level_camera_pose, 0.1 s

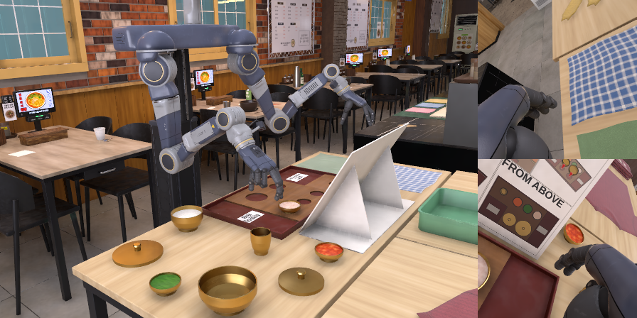R 60 435 1130, 0 100 0, 71 0 -70, 90, tips 15 -6 124, 24 99 125, 7 100 125, -10 40 66, -21 39 60. L 482 364 1711, 0 100 0, -94 0 35, 96, tips 15 12 123, 21 -106 124, 4 -106 125, -13 -107 122, -28 -104 102. Base. Camera 547, -1 28 96, 100 4 0
R515609532500600500571500430090t500500500i500500500m500500500r500500500l500500500 L620591678500600500406500535096t500500500i500500500m500500500r500500500l500500500 B500500500

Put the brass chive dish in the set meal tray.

R507609523500600500567500426090i499500500l501500500
